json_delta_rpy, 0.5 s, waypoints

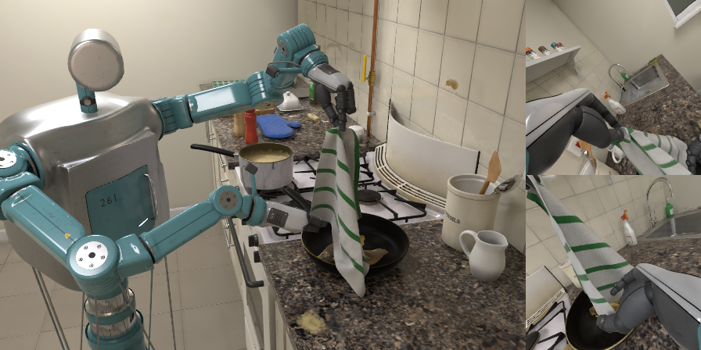R 594 166 1039, 11 89 -44, 98 -16 -9, 27, tips 15 17 124, 16 76 125, 6 44 74. L 644 200 1261, 29 -10 -95, -90 30 -31, 0, tips 14 -37 124, 17 -49 125, 7 -45 63. Camera 1048 -701 1592, -51 75 -41, 84 55 -3

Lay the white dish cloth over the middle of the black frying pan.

{"right": {"position": {"x": 0.7, "y": 2.7, "z": -1.0}, "rotation": {"roll": 0.0, "pitch": -0.1, "yaw": -0.1}, "grip": 0.28, "thumb": {"thumb_x": 0.1, "thumb_y": 0.7, "thumb_z": 0.2}, "index": {"index_x": 0.0, "index_y": 0.1, "index_z": 0.0}, "middle": {"middle_x": 0.0, "middle_y": 0.3, "middle_z": 0.4}}, "left": {"position": {"x": 0.0, "y": 0.0, "z": 0.1}, "thumb": {"thumb_x": 5.7, "thumb_y": -35.0, "thumb_z": -17.9}, "index": {"index_x": 6.8, "index_y": 32.5, "index_z": -20.4}, "middle": {"middle_x": 0.0, "middle_y": -0.1, "middle_z": 0.0}}}
